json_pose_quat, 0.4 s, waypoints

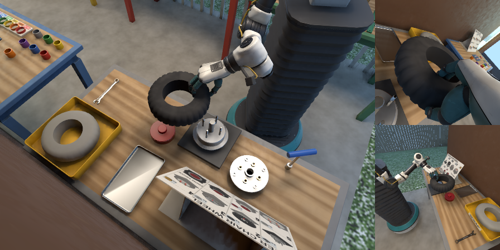R 424 -459 215, 6 -23 -97, 23 -94 24, 48, tips 15 16 124, 24 78 126, 7 80 126, -10 43 56, -22 41 51. Base. Camera 961 -440 887, -51 -7 -86, -13 99 -1
{"arm": {"position": [0.424, -0.459, 0.215], "rotation": [0.120, 0.986, 0.117, 0.016], "gripper": 0.048, "thumb": [0.015, 0.016, 0.124], "index": [0.024, 0.078, 0.126], "middle": [0.007, 0.080, 0.126], "ring": [-0.010, 0.043, 0.056], "little": [-0.022, 0.041, 0.051]}, "base": [0.000, 0.000, 0.000]}

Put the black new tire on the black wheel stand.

{"arm": {"position": [0.469, -0.332, 0.212], "rotation": [0.141, 0.976, 0.166, 0.029], "gripper": 0.033, "thumb": [0.019, 0.051, 0.114], "index": [0.022, 0.059, 0.121], "middle": [0.006, 0.061, 0.120], "little": [-0.021, 0.041, 0.051]}}
